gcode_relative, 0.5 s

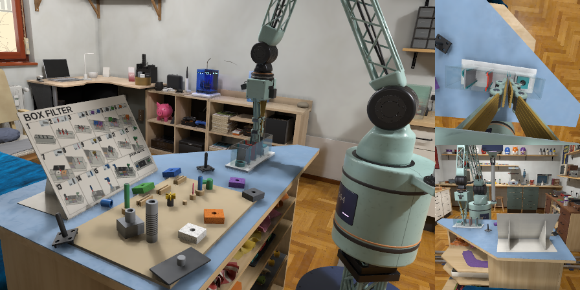R 393 -318 100, -1 -1 -100, -61 -80 1, 3. Base. Camera 751 1014 465, -14 -95 -29, -99 13 6

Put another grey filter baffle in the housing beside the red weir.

G91 G1 X-0.2 Y0.2 Z-7.8 A0.0 B0.0 C0.0 S0.0
